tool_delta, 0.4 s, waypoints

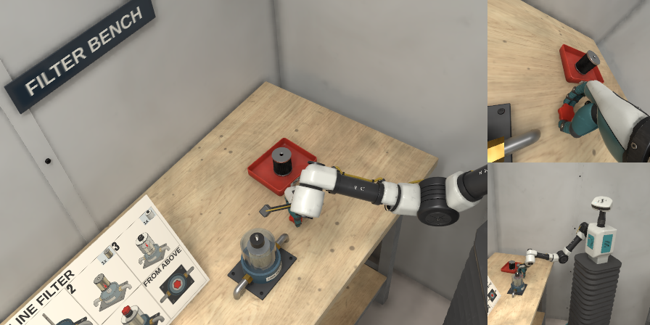R -2 1237 867, 0 100 0, -16 0 99, 34, tips 15 21 125, 24 69 126, 6 70 126, -10 40 66, -21 39 59. Base. Camera 1254, -9 75 65, 99 12 0

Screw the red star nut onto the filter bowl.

R500499486500500500483t503538486i498480494m499480493r500500496l500500495 B500500500
